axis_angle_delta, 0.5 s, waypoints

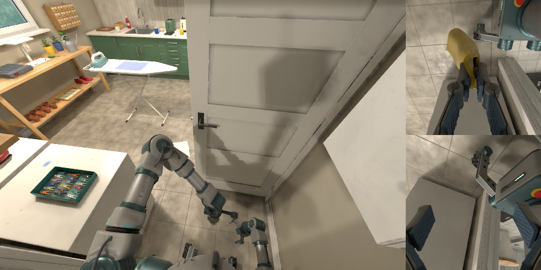R 335 -112 582, -7 44 -89, -85 -49 -18, 96. L 308 23 833, -3 -1 -100, -100 0 3, 7. Base. Head 14 46. Camera 79 19 1691, 67 17 -72, 24 -97 0

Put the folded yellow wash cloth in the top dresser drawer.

right position: 0.0 0.0 0.0
left position: 0.0 0.0 0.0; rotation: 0.12 0.08 0.99 0.2; gripper: 0.5
base: 15.0 0.0 1.9
head: 0.1 0.0
